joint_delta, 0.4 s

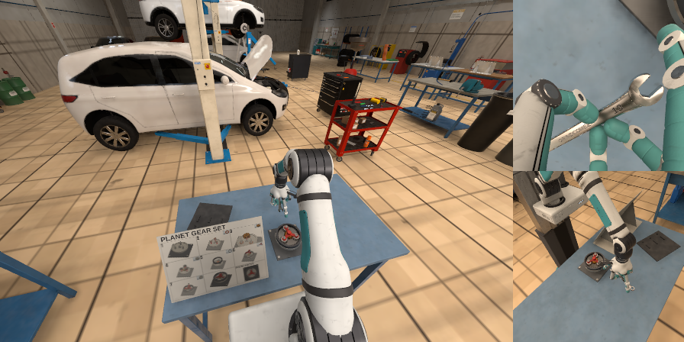R joints 10 47 88 -4 45 -84, 651 -119 95, -1 -5 -100, 24 97 -5, 11, tips 0 -14 133, 89 -29 146, 8 11 133, -8 10 133, -89 -29 145. Torso joints 805. Base. Camera 27 166 883, 76 -18 -63, -23 -97 0

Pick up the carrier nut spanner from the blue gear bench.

R496496516490477332489t500506494i500500500m502496499r499496498l500500500 B500500500
